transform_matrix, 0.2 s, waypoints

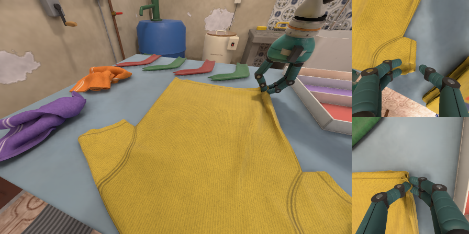R 552 -290 35, 11 -4 -99, -34 -94 0, 0, tips 0 -8 144, 12 6 145, -12 6 145. L 243 -264 65, 0 1 -100, 24 -97 -1, 36, tips 0 27 146, 12 -26 146, -12 -26 146. Base. Head 0 41. Camera 192 0 228, 75 0 -66, 0 -100 0
right matrix: 0.933 -0.342 0.110 0.552 -0.340 -0.940 -0.036 -0.290 0.116 -0.004 -0.993 0.035; gripper: 0.000; thumb: 0.000 -0.008 0.144; index: 0.012 0.006 0.145; middle: -0.012 0.006 0.145
left matrix: 0.972 0.236 -0.002 0.243 0.236 -0.972 0.011 -0.264 0.001 -0.011 -1.000 0.065; gripper: 0.036; thumb: 0.000 0.027 0.146; index: 0.012 -0.026 0.146; middle: -0.012 -0.026 0.146
base: 0.000 0.000 0.000
head: -0.001 0.719

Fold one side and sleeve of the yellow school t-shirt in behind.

right matrix: 0.933 -0.342 0.110 0.552 -0.340 -0.940 -0.036 -0.289 0.116 -0.004 -0.993 0.035; thumb: 0.000 -0.002 0.142; index: 0.012 0.002 0.144; middle: -0.012 0.001 0.144
left matrix: 0.962 0.273 -0.003 0.246 0.273 -0.962 0.024 -0.260 0.004 -0.024 -1.000 0.035; gripper: 0.035
head: -0.001 0.721
